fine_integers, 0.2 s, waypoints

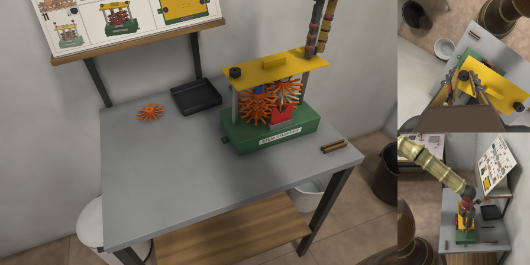R 623 -116 240, 0 0 -100, -62 78 0, 26. Base. Camera 125 263 545, 70 -9 -71, -24 -97 -11
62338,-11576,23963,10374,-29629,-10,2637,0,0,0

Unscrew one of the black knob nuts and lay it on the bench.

62392,-11555,23982,17599,-26046,93,1781,13,1,0
